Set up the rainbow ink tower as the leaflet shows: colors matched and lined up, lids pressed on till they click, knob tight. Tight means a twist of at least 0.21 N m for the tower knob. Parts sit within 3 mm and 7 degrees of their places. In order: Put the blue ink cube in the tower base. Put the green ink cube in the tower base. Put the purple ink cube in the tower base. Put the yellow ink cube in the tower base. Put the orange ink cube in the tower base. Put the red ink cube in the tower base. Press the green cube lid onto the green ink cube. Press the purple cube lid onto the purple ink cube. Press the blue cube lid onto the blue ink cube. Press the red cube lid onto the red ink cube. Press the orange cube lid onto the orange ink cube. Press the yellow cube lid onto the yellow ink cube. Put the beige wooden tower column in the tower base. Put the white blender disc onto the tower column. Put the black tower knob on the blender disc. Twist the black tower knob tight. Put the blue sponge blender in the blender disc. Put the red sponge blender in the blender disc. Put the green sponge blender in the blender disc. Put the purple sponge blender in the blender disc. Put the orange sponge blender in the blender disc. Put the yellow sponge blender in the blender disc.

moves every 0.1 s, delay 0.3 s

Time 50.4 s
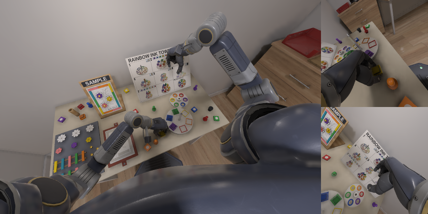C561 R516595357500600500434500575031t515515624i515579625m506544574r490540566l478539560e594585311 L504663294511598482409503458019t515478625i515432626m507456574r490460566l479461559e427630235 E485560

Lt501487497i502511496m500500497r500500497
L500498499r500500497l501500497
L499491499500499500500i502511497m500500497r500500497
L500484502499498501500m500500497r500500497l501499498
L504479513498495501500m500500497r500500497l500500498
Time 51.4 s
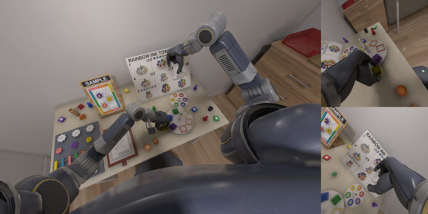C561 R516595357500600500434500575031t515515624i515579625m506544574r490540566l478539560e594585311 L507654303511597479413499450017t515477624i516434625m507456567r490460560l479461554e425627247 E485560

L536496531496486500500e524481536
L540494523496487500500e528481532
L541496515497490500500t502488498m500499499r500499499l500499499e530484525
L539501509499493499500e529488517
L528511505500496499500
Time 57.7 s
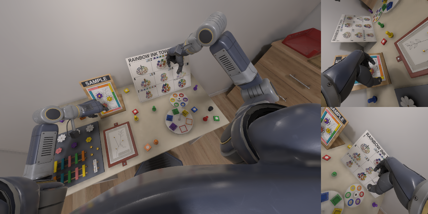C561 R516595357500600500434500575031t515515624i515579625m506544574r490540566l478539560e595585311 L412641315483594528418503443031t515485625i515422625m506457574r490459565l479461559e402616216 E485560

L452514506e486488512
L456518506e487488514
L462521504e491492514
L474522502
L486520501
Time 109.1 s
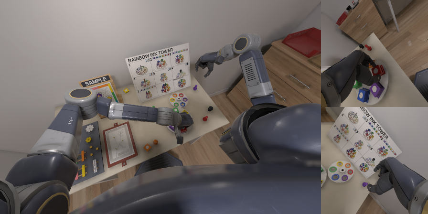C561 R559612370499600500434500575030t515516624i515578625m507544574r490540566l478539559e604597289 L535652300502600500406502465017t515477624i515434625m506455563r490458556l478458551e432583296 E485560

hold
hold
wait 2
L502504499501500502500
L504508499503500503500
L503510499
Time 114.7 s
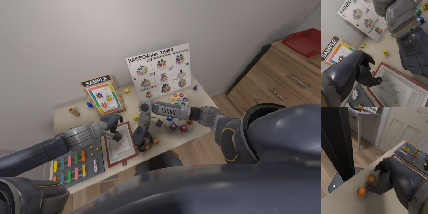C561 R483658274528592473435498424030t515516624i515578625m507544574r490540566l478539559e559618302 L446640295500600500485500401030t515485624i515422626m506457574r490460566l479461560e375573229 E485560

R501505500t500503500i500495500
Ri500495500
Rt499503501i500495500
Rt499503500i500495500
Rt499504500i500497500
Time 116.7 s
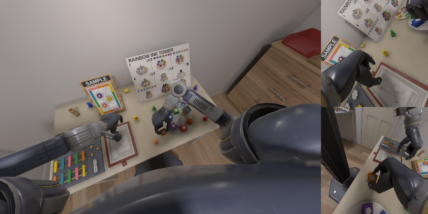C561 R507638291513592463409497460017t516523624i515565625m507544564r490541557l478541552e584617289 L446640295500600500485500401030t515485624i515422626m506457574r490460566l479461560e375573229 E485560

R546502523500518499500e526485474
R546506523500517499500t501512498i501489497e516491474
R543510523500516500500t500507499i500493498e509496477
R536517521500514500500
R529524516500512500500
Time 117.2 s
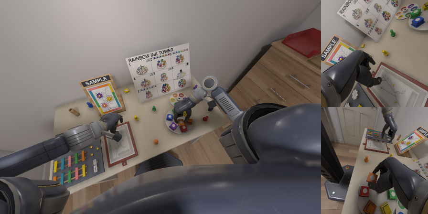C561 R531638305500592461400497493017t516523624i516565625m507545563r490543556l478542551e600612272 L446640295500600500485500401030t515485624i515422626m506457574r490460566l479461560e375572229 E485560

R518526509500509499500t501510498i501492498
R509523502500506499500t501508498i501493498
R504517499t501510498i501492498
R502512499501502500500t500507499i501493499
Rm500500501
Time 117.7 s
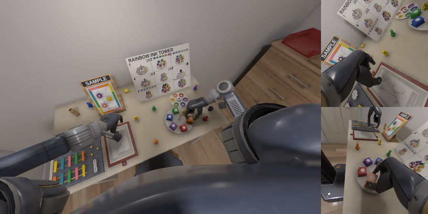C561 R546649314491592461401497516018t516522624i515566625m507545563r490543556l478542551e601613261 L446640295500600500485500401030t515485624i515422626m506457574r490460566l479461560e375572229 E485560

R500501499i501492498
Rr499500501l501500501
hold
hold
R500504500500498501500
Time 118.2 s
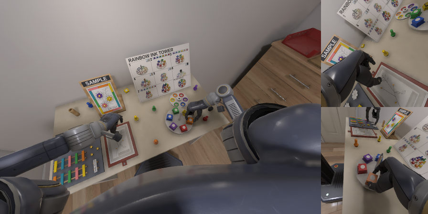C561 R546653314490592462402497519018t516522624i515566625m507545563r490543556l478542551e599614259 L446640295500600500485500401030t515485624i515422626m506457574r490460566l479461560e375572229 E485560

R499509501499497502500
R499510501499498502500
R500508501
R500505500
Rt499510498i501492498r500500499
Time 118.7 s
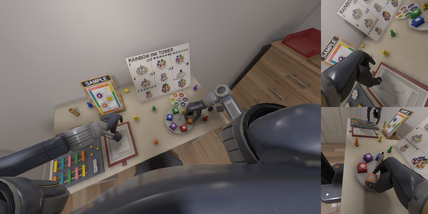C561 R546656314489592461401495516018t516522624i515566625m507545563r489543557l478542552e599615260 L446640295500600500485500401030t515485624i515422626m506457574r490460566l479461560e375573229 E485560

Rt499512498i501491498l500500499
Rt499514497i502489497m500500499r500501499
Rt499511498i501491498 L500498500
Rt500504499i501497499m499500500r500500501l500500501 L497492501
R500503499t500499500i500501500m500500501r500499501 L492486504500499499500
R500502499t500498500i500502500 L483482511500498498500
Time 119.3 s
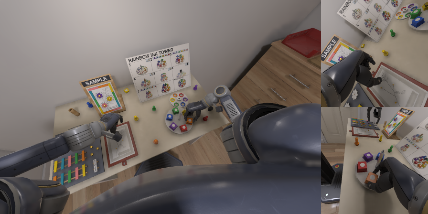C561 R546657315489591461401495515018t517522624i515565625m507545563r490543556l478542551e598615261 L446640295500600500485500401030t515485624i515422626m506457574r490460566l479461560e375573229 E485560

R501498499t500497500i500503500 L474480518500498498500
R501489499t500496500i500504500 L464482522500497497500
R500479499501500500500t499493500i500510500m500499505r500500502l501498502e507493502 L457486522500497497500e502455488
R499468501502501499500t498496500m500499507r500497504l500499503 L453491520501497496500e504456489
R497459504503501499500m499499507r500498506l501498505 L452495517501496496500e506463494
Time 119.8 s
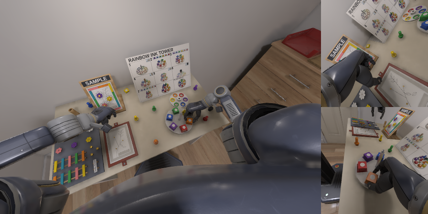C561 R546657315489591461401495516022t517519624i515568625m507545564r490542557l478542552e598615260 L436631301503600500488500401030t515485624i515422626m506457574r490460566l479461560e374561227 E485560

R491453509504501500500m499500505l500500503 L451499516501496496500e504482494
R484454514505502499500m500500504r500501503 L449502514501496496500e500505488
R473464518505502499500r500500502l500500502 L449506511501496496500e497523484
R464474522506502499500r500500502 L449508509501497496500e497533486
R457482523506502499500r500500502 L449511509500497497500
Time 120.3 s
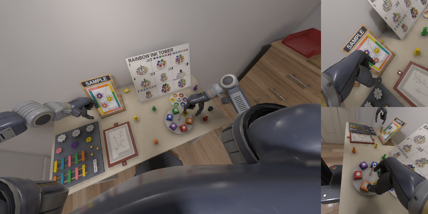C561 R543637318490594467402495517031t516515624i515578625m506543572r490540563l478540557e603610264 L410628312510600501495502400030t515485624i515422626m506457574r490460566l479461560e375541222 E485560

R454487522506502499500 L449512511501497497500
R453490522507503499500l501499501e486489539 L449512511501497497500
R452491522507503499500 L451513510501497497500
R451492521507503499500 L456513511501497498500
R450495520507503499500 L462513512500498499500
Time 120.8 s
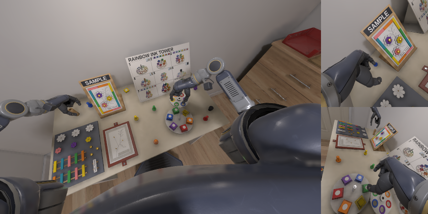C561 R521624330491597477402496520031t516515624i515578625m507543574r490540566l478540559e601605285 L381633317517598503502503400030t515485624i515422626m506457574r490460566l479461560e375558215 E485560

R450497519507502498500 L472512511500498499500e501514522
R451500518507502498500 L483513508e502510516
R453502517508503499500 L492511504e502508510
R454503518508503499500 L499508500
R453506520507502498500 L501503499
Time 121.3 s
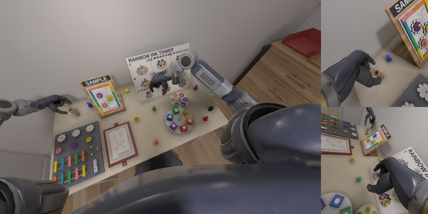C561 R494622341494599489403497523031t516515624i515578625m507544574r490540566l479539559e588599306 L361641323521598505506503400030t515485624i515422626m506457574r490460566l479461560e376573223 E485560

R452509522507502498500e459488523 L501501499
R453513522507503498500e458489519
R454517521507503498500e457493513
R456522520507502499500e456496508
R458526519506502499500e457498503
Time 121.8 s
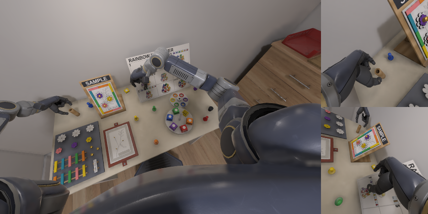C561 R467625352498600502404497527031t516515624i515578625m507544574r490540566l479539559e568593321 L360645324521598505506504400030t515485624i515422626m506457574r490460566l479461560e376576226 E485560

R466531516506502499500e460501500
R476533513505501499500
R487532509504501499500
R495528506
R500521503
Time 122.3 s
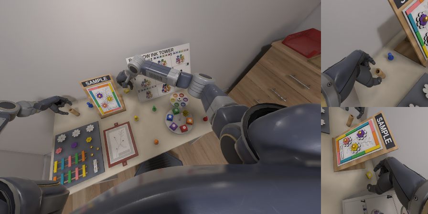C561 R444638362501599511405497530031t516515624i515578625m507544574r490540566l479539559e545590325 L360645324521598505506504400030t515485624i515422626m506457574r490460566l479461560e376576225 E485560

R502513501
R502506500501500500500
hold
hold
hold
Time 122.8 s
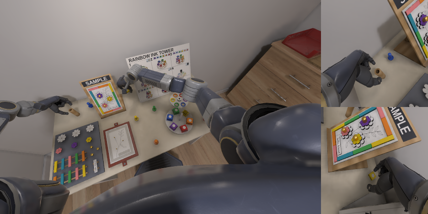C561 R441650364501599514405497531031t516515624i515578625m507544574r490540566l479539559e538594322 L360645324521598505506504400030t515485624i515422626m506457574r490460566l479461560e376576225 E485560

hold
R497502501502503500500
R492504504503507500500
R489508512505510499500
R489511520508513498500
R492511521507513498500
R496510518506511499500
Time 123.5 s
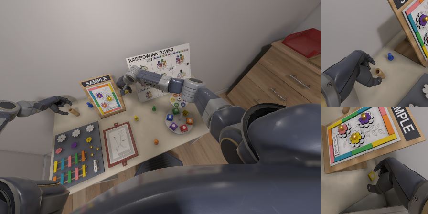C561 R439651366502599517407496535031t516515624i515578625m507544574r490540566l479539559e535594321 L360645324521598505506504400030t515485624i515422626m506457574r490460566l479461560e376576225 E485560

R500509511504507500500
R501507504502503500500
R501504500
R501501499501500500500
hold
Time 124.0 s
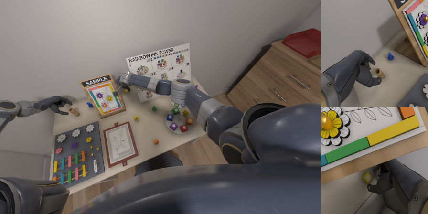C561 R435657376509596525415494553031t516515624i515578625m507544574r490540566l479539559e524592318 L360645324521598505506504400030t515485624i515422626m506457574r490460566l479461560e377576225 E485560

hold
R502499499
hold
R502503499t499505500i500496500
R501510500
R500513500t500505500i500496500
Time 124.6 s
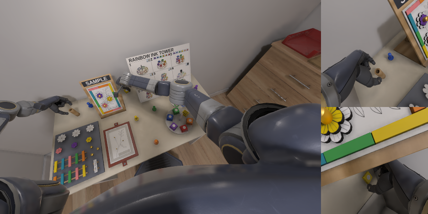C561 R435658376510596526416494553031t516515624i515578625m507544574r490540566l479539559e523593318 L360645324521598505506504400030t515485624i515422626m506457574r490460566l479461560e376576225 E485560

R501511499t500504500i500496500
R502507499t500504500i500496500
Rt500504500i500496500
Ri500496500
Rt501505500i500496500
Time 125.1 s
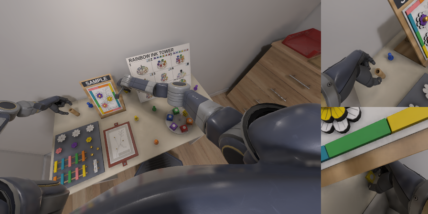C561 R435663376510596526416494553023t515520624i515573625m507544574r490540566l479539559e520594316 L360645324521598505506504400030t515485624i515422626m506457574r490460566l479461560e376576225 E485560

Rt501505500i500496500
Rt501504499i500498499
Rt502511498i501492498m500500498r500500498l500500498
R502497500t503518496i502486496m500500497r500500497
R502488500500499500500t503518496i502485496m500500497l501500497e505494505
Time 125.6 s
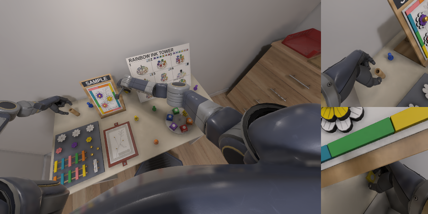C561 R434663376510596526416494553020t514521625i515568625m507544574r490540566l479539559e520594316 L360645324521598505506504400030t515485624i515422626m506457574r490460566l479461560e376576226 E485560

R503475499500496500500t502515497i502487497m500500497r500500497l501501497e512491511
R504463496500493500500t501506499i501494499m500500497r500500497e519490513
R506454494500490500500t500504500m500500497r500500497l500501498e523489513
R509450491500488500500t500505499i501492498m500500497r500500497l500500498e525487513
R514450488500487500500t500508498i501490497m500500497l500500498e529488512
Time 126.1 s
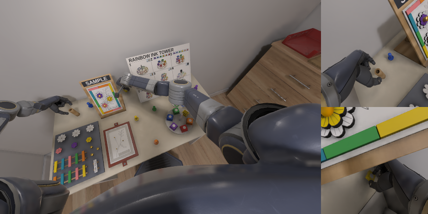C561 R435658376509596526414494551011t516528623i516565625m507544571r490540563l479539556e523592318 L360645324521598505506504400030t515485624i515422626m506457574r490460566l479461560e377576225 E485560

R521455483500486500500t500510497i501489497m500500497r500501497l500501498e534490511
R527460481499485500500t500512497i501488496m500500497l500501498
R532465480499485500500t501513496i502486495
R537471480499484500500m500501498r500501499l500501499
R542479479499483500500t500515496i502483495
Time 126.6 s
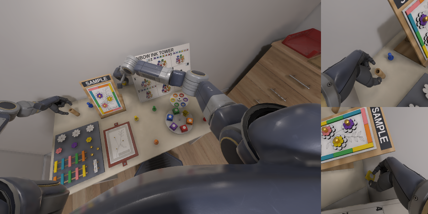C561 R441633371503596529405494531011t515528624i516565625m507544566r490540559l479540553e539586326 L360645324521598505506504400030t515485624i515422626m506457574r490460566l479461560e376576225 E485560

R546485478499483500500t500514496r500501499
R548490479499483500500e543505489
R549493481499483499500
R550495483500483499500r499501499
R551497484499482500500
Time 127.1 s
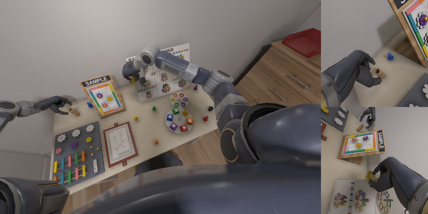C561 R461619360494596528400494501011t515529623i515565625m507545563r490542557l478542551e563587325 L360645324521598505506504400030t515485624i515422626m506457574r490460566l479461560e376576225 E485560

R552499484499482500500e533507478
R553501483499482500500e531505477
R554502481499482499500
R553504480499483499500
R552506481499483500500
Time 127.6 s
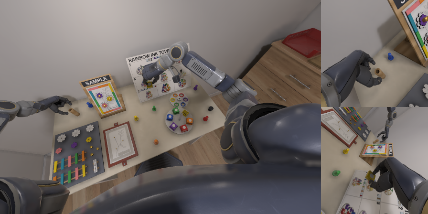C561 R488617352485596525405494468011t515529623i515565625m507545563r489543556l478542551e584591315 L360645324521598505506504400030t515485624i515422626m506457574r490460566l479461560e376576225 E485560

R550508480499483500500e520504476
R547509479499483499500e519502477
R545513478499484499500e516504477
R543518478499484500500e513506476
R538526479499485500500t499513497i503482494e509507477
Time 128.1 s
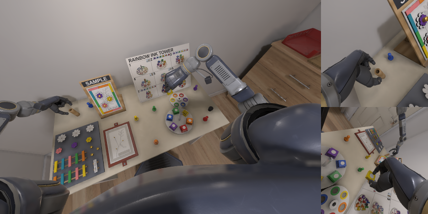C561 R516620342478596519420494440011t515529623i515565625m507545563r489543556l478542551e598596301 L360645324521598505506504400030t515485624i515422626m506457574r490460566l479461560e376576226 E485560

R532536482500486499500e505509480
R524542487500487499500e500510486
R515542492499488499500e496509494
R508537496499490499500t501516496i503481494e494507500
R504531498500493500500t503508498i501496500e494506502
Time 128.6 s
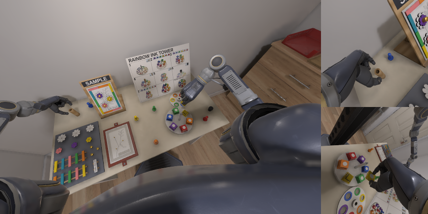C561 R537632331474596512441494420011t514528624i515565625m507545563r489543556l478542551e605599287 L359645324521598505506504400030t515485624i515422626m506457574r490460566l479461560e376576226 E485560

R500498499500500500500t501494503i498510505m499499511r501498510l501497509
Rt501496503i499507504
Rt500498502i499503502
Rt500503501i500497501l500500502
Rt500505500i500496500m500500501
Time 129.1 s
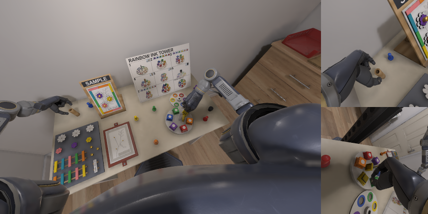C561 R541647328473596508452494412000t515539622i517552623m507544565r490542558l478541553e603603285 L360645324521598505506504400030t515485624i515422626m506457574r490460566l479461560e376576226 E485560

Rt500505500i500495500
R500499499500502500500t500497500i500502500
R498493498500507500500t500487500i499514500
R495486497500513499500t500479500i498523500
R493484496500517499500i499516499
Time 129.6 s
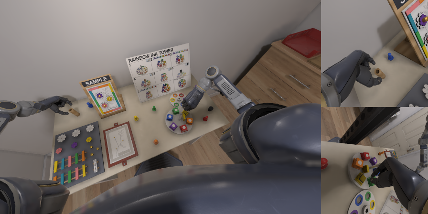C561 R541645329473596508452494413000t515540625i516554626m506543574r490541566l479539560e603603285 L360645324521598505506504400030t515485624i515422626m506457574r490460566l479461560e376576226 E485560

R491486497500519499500i499511499
R491487498499519499500i500504499e502503488
R490487498499518499500
R490489499500518499500t500499500
R489490499500518499500
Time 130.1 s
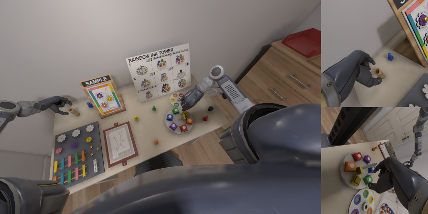C561 R538639328478596514431495428024t515520625i515573626m506544574r490541566l479539560e604605280 L360645324521598505506504400030t515485624i515422626m506457574r490460566l479461560e376576226 E485560

R489491500499518499500
R488492501499519500500
R488493501499519500500
R488493500499518500500e498504496
R488493500499518499500
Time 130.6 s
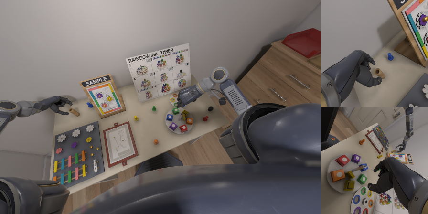C561 R532634328486597519410496456027t515518625i515576625m506544574r490541566l479539560e604608274 L360645324521598505506504400030t515485624i515422626m506457574r490460566l479461560e376576226 E485560

R488493501499518499500
R488492500499518500500
R490492498499519500500
R497495495499519500500
R504498492499518500500
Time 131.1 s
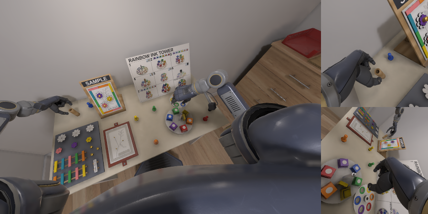C561 R525630329495598521401497490027t515518625i515576625m506544574r490541566l479539560e602610273 L360645324521598505506504400030t515485624i515422626m506457574r490460566l479461560e376576226 E485560

R509501491499518500500
R510504492499518500500
R511506493498518500500
R512507494498518500500
R511508495499519500500e497502478
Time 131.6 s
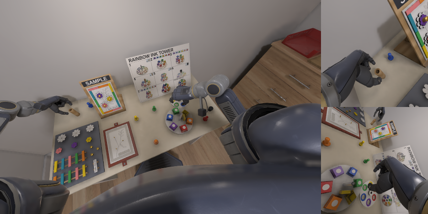C561 R525628326502598519403497525027t515518625i515576625m506544574r490541566l479539560e599614266 L360645324521598505506504400030t515485624i515422626m506457574r490460566l479461560e376576226 E485560

R510508495499519500500e507493483
R509508495499518500500e517484490
R508509496499518501500e524478496
R508510496499518501500e523477500
R508511496498518501500e517482502
